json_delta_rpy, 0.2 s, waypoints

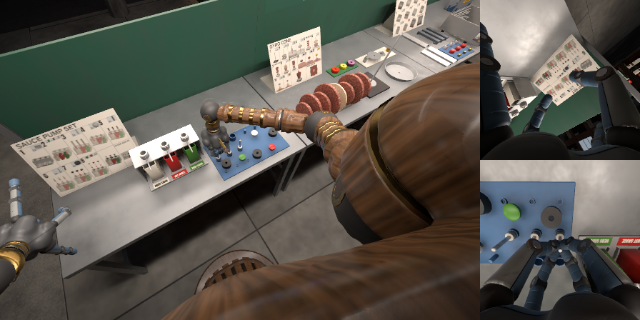R 660 -209 894, 0 0 -100, 68 74 0, 4, tips 0 -11 179, 12 0 179, 0 13 179, -12 0 179. L 570 440 1081, 75 2 -66, -3 100 0, 57, tips 0 39 179, 146 0 158, 0 -38 179, -145 0 158. Base. Camera 96 -31 1773, 45 -25 -86, -48 -88 0

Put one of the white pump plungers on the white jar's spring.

{"right": {"position": {"x": 1.5, "y": 1.7, "z": 34.4}, "grip": 0.00, "thumb": {"thumb_x": 0.0, "thumb_y": 8.5, "thumb_z": -4.6}, "index": {"index_x": -12.3, "index_y": 0.1, "index_z": -6.8}, "middle": {"middle_x": -0.1, "middle_y": -13.4, "middle_z": -7.9}, "ring": {"ring_x": 12.3, "ring_y": 0.1, "ring_z": -6.5}}, "left": {"position": {"x": -0.2, "y": 0.0, "z": 0.2}, "grip": 0.30, "thumb": {"thumb_x": 0.0, "thumb_y": 0.2, "thumb_z": 0.1}, "index": {"index_x": 0.0, "index_y": 0.0, "index_z": 0.2}, "middle": {"middle_x": 0.0, "middle_y": -0.3, "middle_z": 0.1}, "ring": {"ring_x": -1.3, "ring_y": 0.0, "ring_z": -0.5}}}
